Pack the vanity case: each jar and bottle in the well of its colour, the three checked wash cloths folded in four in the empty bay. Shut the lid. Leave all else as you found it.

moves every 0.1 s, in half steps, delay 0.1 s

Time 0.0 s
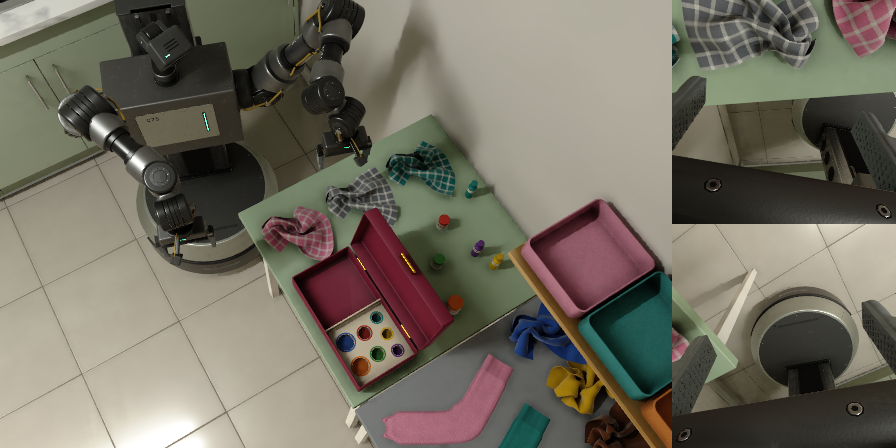C567 R425894399500600500403500478110e374825454 L522888460500600500403500478110e518821524

hold
R500498500 L500498500
R500492500e500492500 L500492500e500492500
R500484500e500484500 L500484500e500484500
R499476502e498474499 L499476502e502476501
R499470502e498468499 L499470502e502470501
R498462499e500460500 L500462500e500462500
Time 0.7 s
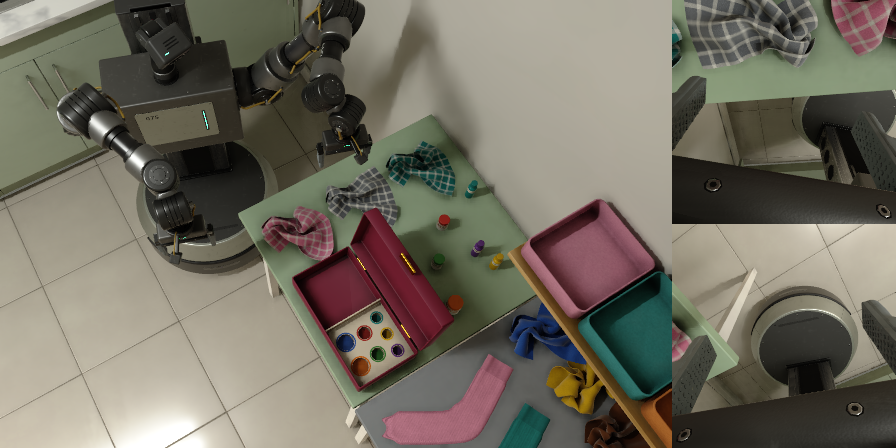C567 R425892399500600500403500478110e374822454 L522886459500600500403500478110e518818524

R498454499e500456500 L500454500e498456499
R500448500e501454503 L500446500e496452499
R500446500e501456503 L499446502e491452499
R500450500e501456503 L500450500e496454499
R500454500e500456500 L498454499e498456499
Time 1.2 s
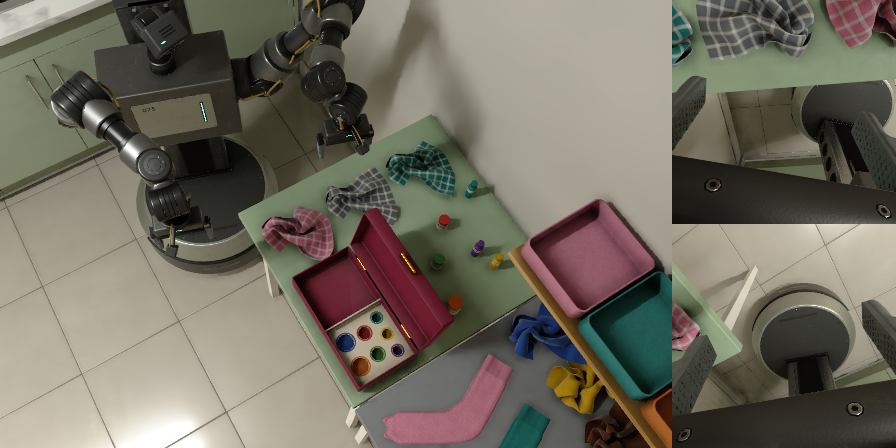C567 R425881399500600500403500478110e374811454 L522875460500600500403500478110e517806524

R500456500e500456500 L498456499e500456500
R500456500e500456500 L500456500e500456500
R499456502e500456500 L500456500e500456500
R499458502e500456500 L500458500e502456501
R500458500e500456500 L500458500e500456500
